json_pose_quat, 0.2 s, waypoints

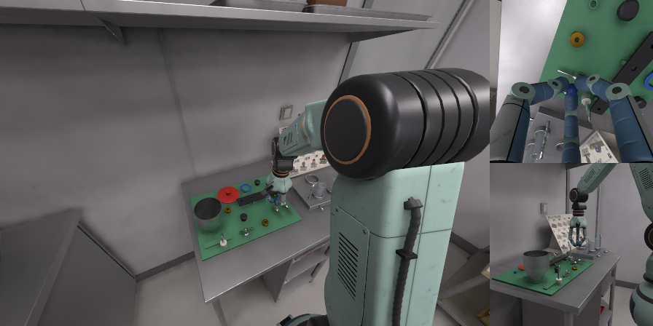R 371 -158 142, 0 0 -100, 98 -21 0, 10, tips 0 -12 145, 11 7 146, -12 7 146. Base. Camera 48 167 665, 70 -39 -60, -49 -87 0
{"arm": {"position": [0.371, -0.158, 0.142], "rotation": [0.002, -0.777, -0.629, -0.001], "gripper": 0.010, "thumb": [0.000, -0.012, 0.145], "index": [0.011, 0.007, 0.146], "middle": [-0.012, 0.007, 0.146]}, "base": [0.000, 0.000, 0.000]}

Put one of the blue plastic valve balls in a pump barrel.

{"arm": {"position": [0.369, -0.202, 0.148], "rotation": [0.000, -0.757, -0.653, 0.003], "gripper": 0.000, "thumb": [0.000, 0.002, 0.138], "index": [-0.008, -0.004, 0.133], "middle": [0.008, -0.004, 0.133]}}
